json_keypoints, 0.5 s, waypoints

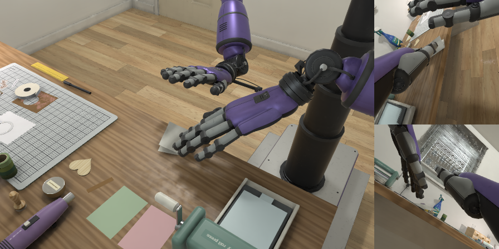R 426 -350 760, 87 0 -50, 50 -2 87, 51, tips 98 182 130, 47 251 169, 7 268 179, -30 253 170, -70 215 149. L 474 -143 754, 14 4 -99, -58 81 -5, 51, tips 97 -182 130, 47 -250 171, 8 -268 179, -31 -254 170, -69 -212 153. Camera 1086 92 1438, -61 -43 -67, -58 82 1
{"right": {"points": [322.4, -349.7, 819.4, 408.7, -348.7, 728.7, 444.2, -350.5, 790.5], "thumb": [97.5, 181.8, 130.2], "index": [46.9, 250.6, 169.2], "middle": [7.1, 268.2, 178.7], "ring": [-30.5, 253.1, 170.3], "little": [-70.1, 214.9, 149.5]}, "left": {"points": [457.1, -147.7, 872.4, 453.8, -114.5, 751.8, 494.9, -172.5, 755.7], "thumb": [97.3, -181.9, 130.0], "index": [47.0, -250.1, 171.5], "middle": [7.6, -268.5, 178.7], "ring": [-31.1, -253.5, 170.3], "little": [-69.2, -212.2, 153.1]}}

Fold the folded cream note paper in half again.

{"right": {"points": [324.0, -351.9, 802.9, 420.2, -352.3, 722.9, 448.2, -352.3, 788.0], "thumb": [96.9, 181.5, 130.4], "index": [46.9, 250.2, 169.6], "middle": [7.0, 267.6, 179.3], "ring": [-30.8, 252.4, 171.0], "little": [-70.2, 214.9, 149.4]}, "left": {"points": [433.4, -174.9, 869.2, 425.9, -141.3, 748.8, 472.6, -195.3, 752.0], "thumb": [97.1, -181.9, 130.1], "index": [47.5, -253.4, 167.2], "middle": [7.6, -267.7, 179.5], "ring": [-31.3, -253.1, 170.4], "little": [-69.9, -215.2, 149.3]}}
